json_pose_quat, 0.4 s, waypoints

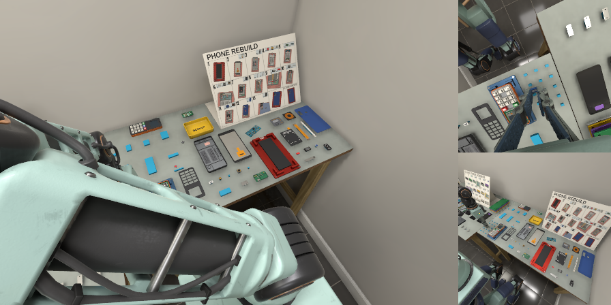R 336 232 61, 0 0 -100, 16 99 0, 14. Base. Camera -13 101 660, 55 -28 -78, -45 -89 0
{"arm": {"position": [0.336, 0.232, 0.061], "rotation": [0.000, -0.081, -0.997, -0.002], "gripper": 0.014}, "base": [0.000, 0.000, 0.000]}

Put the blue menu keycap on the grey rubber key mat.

{"arm": {"position": [0.352, 0.174, 0.060], "rotation": [0.002, -0.029, -1.000, 0.000], "gripper": 0.010}}
